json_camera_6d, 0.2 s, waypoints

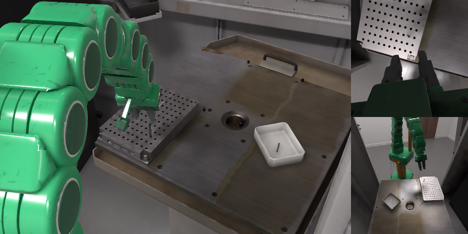R -77 -9 1062, 7 41 91, 99 9 -12, 30. Camera 882, -2 -74 -67
{"arm": {"position": [-0.077, -0.009, 1.062], "rotation": [0.130, -0.908, 0.398, 0.989, 0.088, -0.121], "gripper": 0.030}}

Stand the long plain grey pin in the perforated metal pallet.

{"done": true}
